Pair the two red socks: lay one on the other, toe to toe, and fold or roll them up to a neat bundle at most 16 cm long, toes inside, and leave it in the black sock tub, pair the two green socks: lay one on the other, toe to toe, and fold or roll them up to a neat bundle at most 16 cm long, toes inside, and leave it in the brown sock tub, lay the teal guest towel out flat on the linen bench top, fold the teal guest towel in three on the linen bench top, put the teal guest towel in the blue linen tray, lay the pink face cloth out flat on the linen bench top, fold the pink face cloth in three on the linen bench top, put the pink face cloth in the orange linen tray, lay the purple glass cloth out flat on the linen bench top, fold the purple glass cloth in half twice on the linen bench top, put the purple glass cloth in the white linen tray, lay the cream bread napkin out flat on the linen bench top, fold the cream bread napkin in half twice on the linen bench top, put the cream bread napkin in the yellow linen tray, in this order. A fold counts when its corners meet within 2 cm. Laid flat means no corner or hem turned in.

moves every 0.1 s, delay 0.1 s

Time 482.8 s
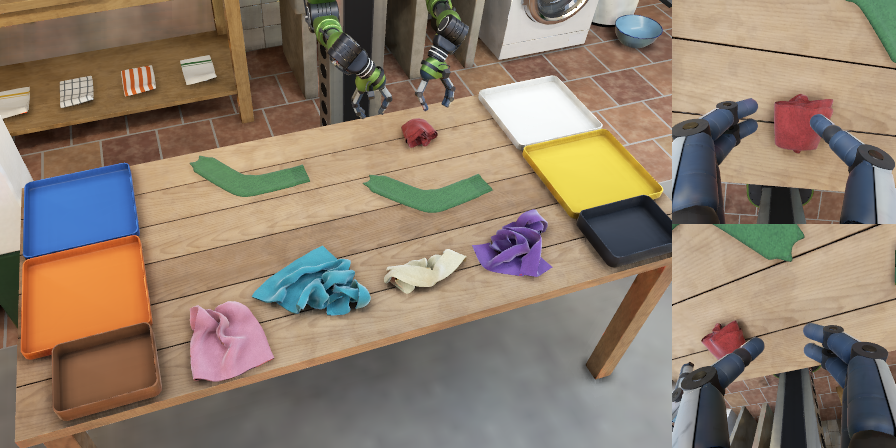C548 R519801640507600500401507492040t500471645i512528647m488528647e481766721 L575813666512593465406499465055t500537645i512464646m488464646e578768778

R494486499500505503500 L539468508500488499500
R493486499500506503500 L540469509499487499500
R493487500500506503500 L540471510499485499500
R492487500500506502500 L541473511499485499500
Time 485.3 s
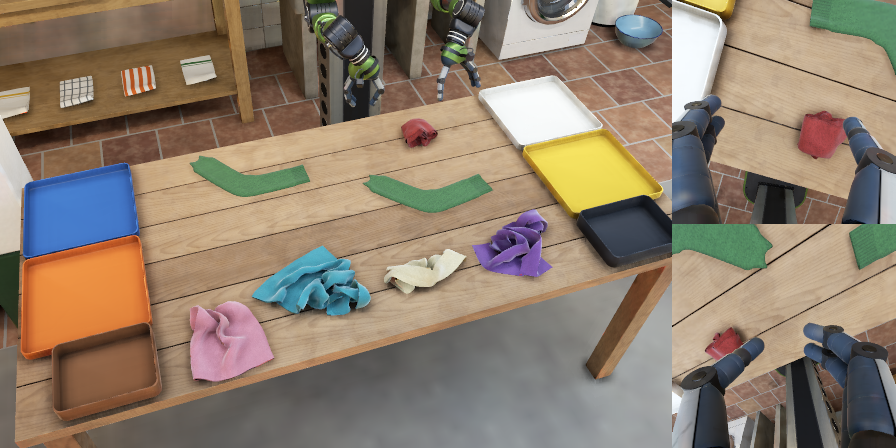C548 R512791640500600500400500509040t500471645i512528647m488528647e481766721 L588803669519592467412501452125t500572645i512429647m488430647e579768780

L453534500500516501500
L455535503500515501500
L458535505500513501500
L463532507500512501500
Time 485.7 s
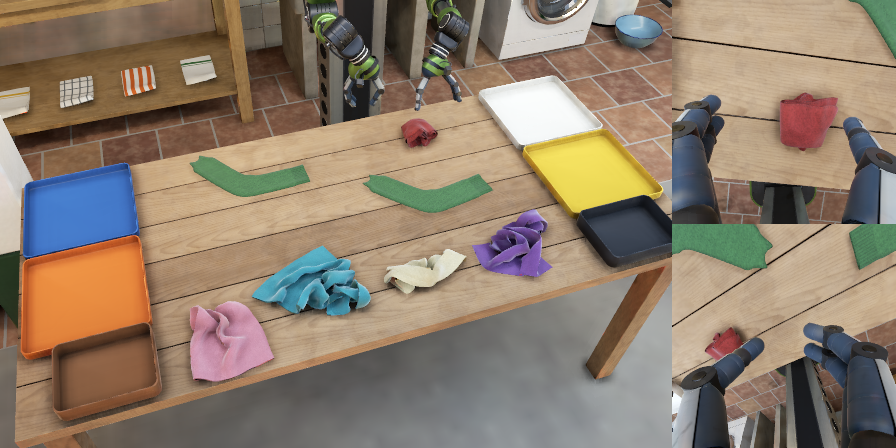C548 R512791640500600500400500509040t500471645i512528647m488528647e481766721 L573814668512593464405501468126t500572645i512429647m488429647e578768780

L470527507500510501500
L478521507500507501500
L486513505
L493507504500502500500
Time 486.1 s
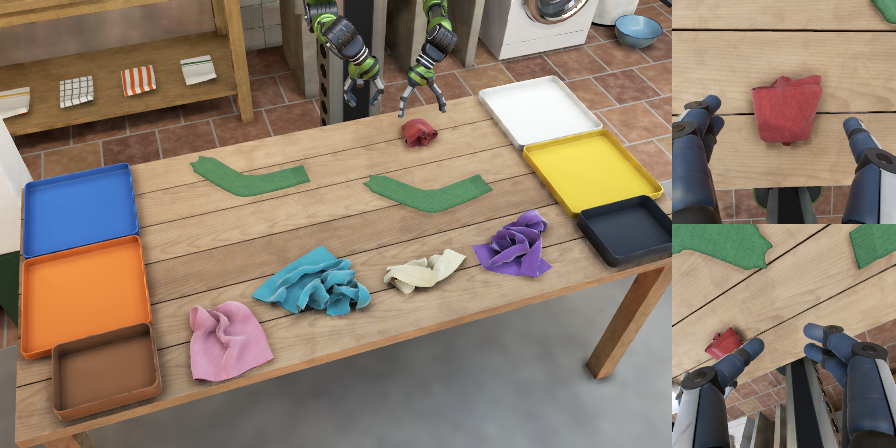C548 R512791640500600500400500509040t500471645i512528647m488528647e481766721 L562824669508593463402500480126t500572645i512429647m488429647e578768780

hold
hold
hold
L501504499
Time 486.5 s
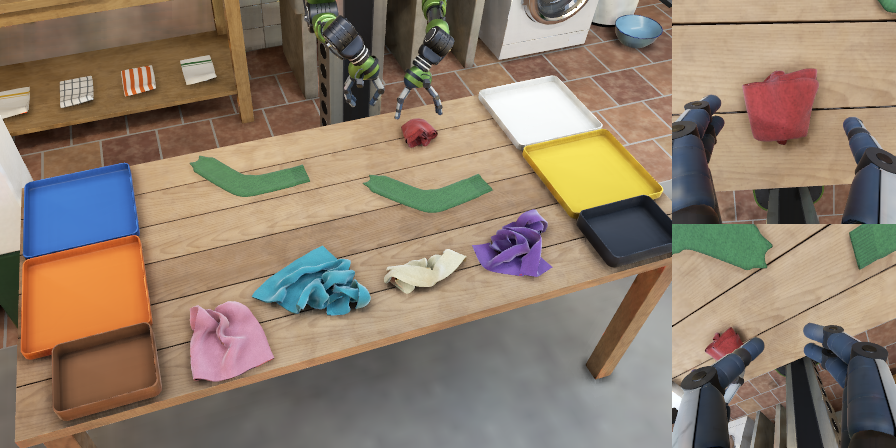C548 R512791640500600500400500509040t500471645i512528647m488528647e481766721 L560826670507593463402500481126t500572645i512429647m488429647e578768780

L502509497
L502516495
L501520493
L501524493
